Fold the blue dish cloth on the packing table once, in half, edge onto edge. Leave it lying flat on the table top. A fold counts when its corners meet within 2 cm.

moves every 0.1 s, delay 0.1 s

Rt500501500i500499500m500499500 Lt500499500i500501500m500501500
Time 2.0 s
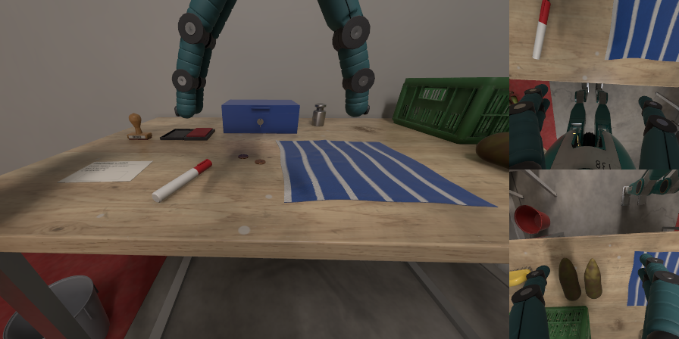C526 R628485287499600500400499503126t500425646i512574647m488574647e631432212 L504504291500600499600500496126t500575645i512426647m488426647e430448290

R498500501500495500500t500509500i500491500m500491500 L501500500500495500500t500491500i500509500m500509500
R496500502500488500500t500512500i500488500m500488500 L501500501500487500500t500488500i500512500m500512500
R492502503500483500500t500511500i500489500m500489500 L502501503500483500500t500489500i500511500m500511500
R487503505499481500500t500508499i500490499m500490499 L504502505500482500500t500491500i500511500m500511500
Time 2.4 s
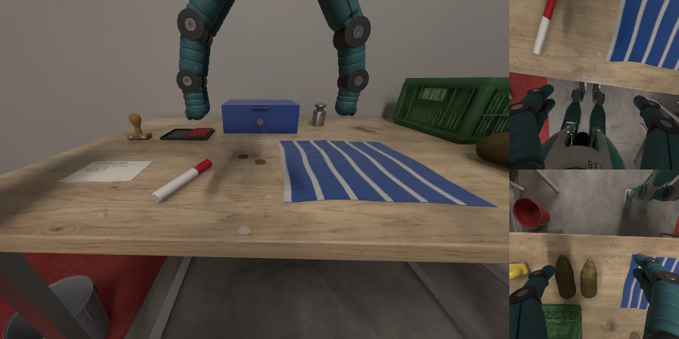C526 R626485288499600500401499487109t500436646i512562647m488562647e631432213 L505504292500600499599500512109t500564646i512437647m488437647e431448290

R482505506499481500500t500507500i500489500m500489500 L505503506500482500500t500493500i500511500m500511500
R478507508500482501500t500506500i500489500m500489500 L506503508500481500500t500494500i500511500m500511500
R475510510500482501500t500506500i500488500m500488500 L507505508499481501500t500494500i500511500m500511500
R473512511500482500500t500507500i500489500m500489500 L508506509499482501500t500494500i500511500m500511500
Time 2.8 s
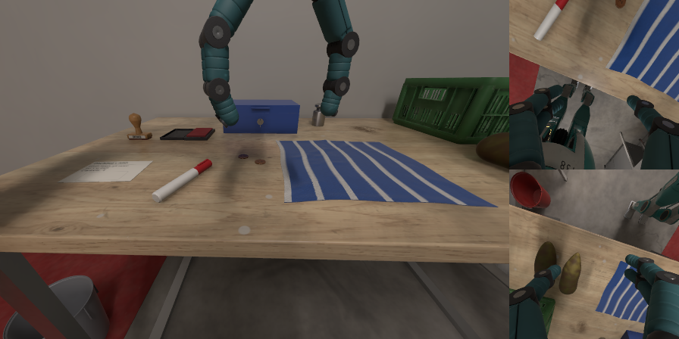C526 R617488291499600499408499460089t500444646i512550647m488550647e626426217 L507506295499600498592501540089t500556646i512450647m488450647e434448291

R471515511500482500500t500508500i500489500m500489500 L509508510500482500500t500493500i500511500m500511500
R469518511500481501500t500508500i500488500m500488500 L509509511501482500500t500492500i500512500m500512500
R468521511500481501500t500509500i500488500m500488500 L509511511500482500500t500491500i500512500m500512500
R469523512500482501500t500509500i500488500m500488500 L509512511500481500500t500491500i500512500m500512500
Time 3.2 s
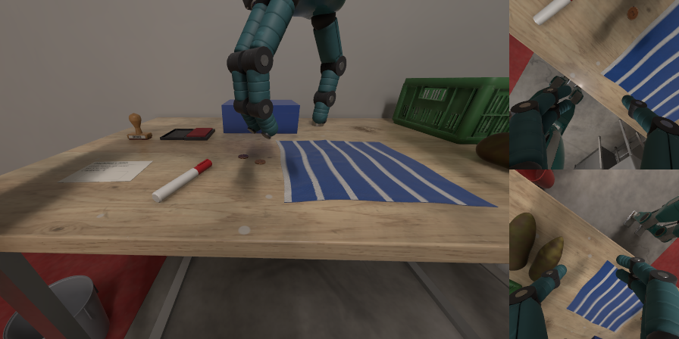C526 R603496296499600498424498435066t500453646i512536647m488536647e619420226 L511510300499600498577502564067t500547646i512463647m488463647e438449291

R470525512500482501500t500509500i500488500m500488500 L509513510500481500500t500491500i500512500m500512500
R470526512500482501500t500510500i500495500m500495500e489503524 L509515510500482500500t500491500i500506500m500506500
R472527510500482500500t500512500i500494500m500494500e495511523 L508515509500482500500t500489500i500506500m500506500
R475529509500482500500t500512500e497514522 L508515508500482500500t500488500i500504500m500504500
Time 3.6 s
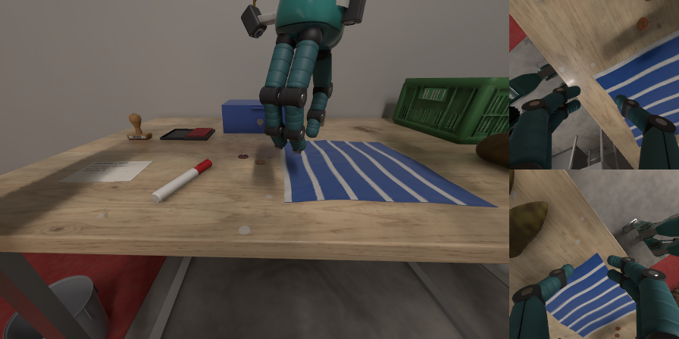C526 R590508301500600497444497417045t500465646i512527647m488527647e614421237 L515516304499600497556503583046t500536646i512473647m488473647e443453292

R479528508500482501500t500501499i500498499m500498499e498516521 L506515508500482500500t500494500i500502500m500502500
R482526507501482501500t500507498i500493498m500493498e498515518 L505513507501482500500t500493498i500507498m500507498
R486525505500481501500t500505500i500499500m500499500e499515516 L504513505500481500500t500495500i500501500m500501500
R491522504500481501500t500508499i500495499m500495499e499512513 L503512502500481500500t500492498i500505499m500505499
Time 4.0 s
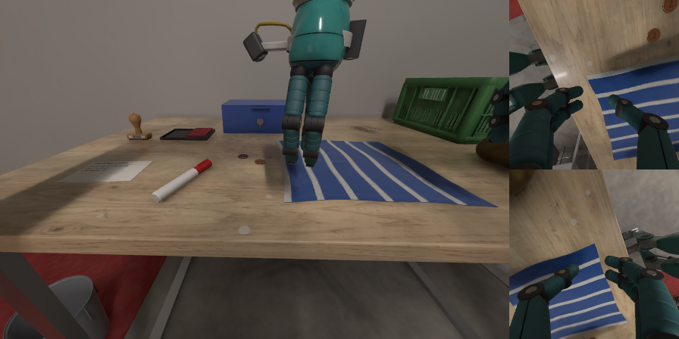C526 R582519304500600497470497405031t500473645i512521646m488521646e612428246 L518522307500600497531503595031t500527645i512478646m488478646e446456292

R496516503500482501500t500514496i500491497m500491497e498508508 L502508501500482500500t500487497i500508498m500508498
R498511501500482500500t500501500i500502500m500502500e500507505 L500505500500482500500t500499500i500498500m500498500
R499506500500487500500e501504502 L500502500500486500500t500503501i500496501m500496501
R501503499500494500500i500507502m500507502 L500502500
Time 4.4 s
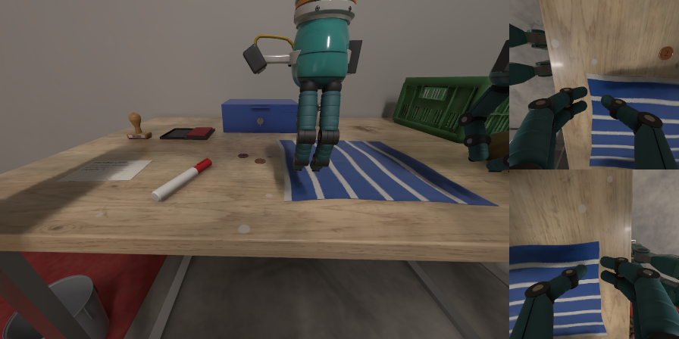C526 R581525304500600497494497400025t500479644i512520645m488520645e612431249 L518525307500600497505503600025t500522645i512479646m488479646e446456292

hold
hold
R500500501 L500501501
R499506505 L500506504
R499514509 L501514508
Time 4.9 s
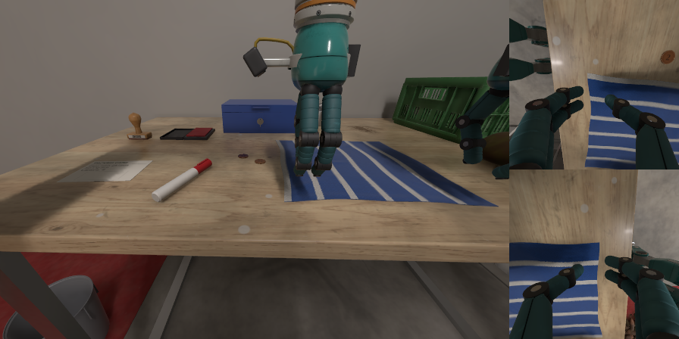C526 R581525305500600497496497400030t500476645i512523646m488523646e612431250 L518525308500600497505503600030t500524645i512477647m488477647e447457293

R500520510500499500500 L501520510500499500500
R500521510 L501521509
R500518505e499512508 L501518505
R500514501e503512504 L501514502
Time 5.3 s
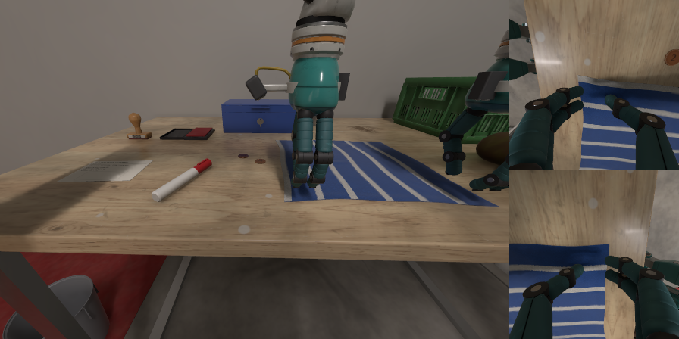C526 R581534309500600496496496400030t500476645i512523646m488523646e609435255 L519534311500600497504503600030t500524645i512477647m488477647e449462293

R500510500e503509502 L500510500
R500507500 L500508500
R500504500
hold
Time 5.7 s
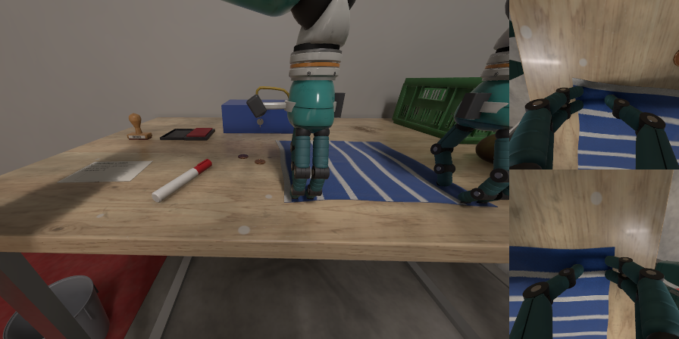C526 R581538309500600497496497400030t500476645i512523646m488523646e610438255 L519537312500600497504503600030t500524645i512476647m488477647e449464293

Rt500499501 Lt500501501
hold
R500502500t500502501i500497500m500497500 Lt500497501i500504500m500504500
R500503501t500504500i500496500m500496500 L500504501t500496501i500505500m500505500
R500503503e502506501 L500504502t500496500m500505500
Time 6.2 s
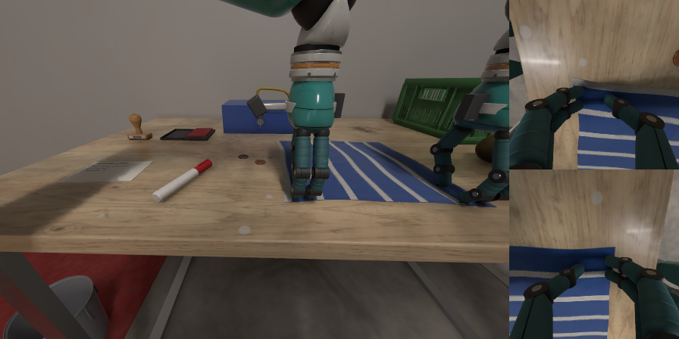C526 R581538309500600498496498400026t500478645i512522646m488522646e610438256 L519537312500600498504502600026t500522645i512479647m488479647e449464293

R500503503t500504500i500496500m500496500e502507502 L500504502t500495500i500505500m500505500
R501503502t500503501i500496501m500496501e501505502 L500504502t500495500i500505500m500505500
R501503502t500503501i500496500e501506502 L500503503m500505500
R501503503t500503501i500496500m500496500e501505501 L500503504t500496500i500504500m500505500
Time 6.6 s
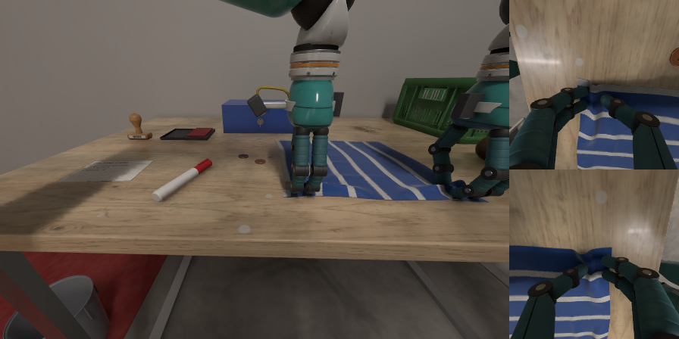C526 R581537311500600497496497400017t500483645i512517647m488518647e611440256 L519537313500600497504503600015t500517645i512484646m488484647e450464293

R501504503t500504501i500495500m500495500e500505502 L500503503t500496500i500504500m500505500
R500504503t500504501i500495500m500495500e500505502 L499503503t500496500i500504500m500505500
R500503503t500504501i500495500m500495500e500505502 L499503504i500504500m500505500
R500503503t500504500i500495500m500495500e501505501 L500503504t500497500i500504500m500505500
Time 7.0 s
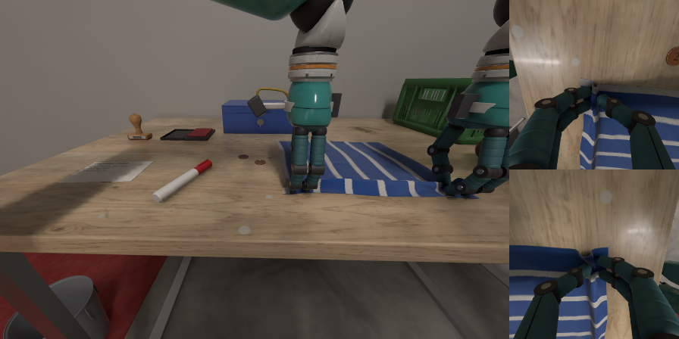C526 R581538312500600497496497400006t500489645i512512647m488513647e611442256 L519537315500600497504503600005t500512645i512488646m488490646e450465293

R501503503t500504500i500495500m500495500 L500503504t500497501i500504501
R501503502t500504500i500495500m500495500 L500503504t500497501i500504500m500505500
Ri500495500m500495500 L499503503t500497501i500504500m500499500
R501502501t500504500i500495500m500495500 L499502502t500496500i500505500m500499500
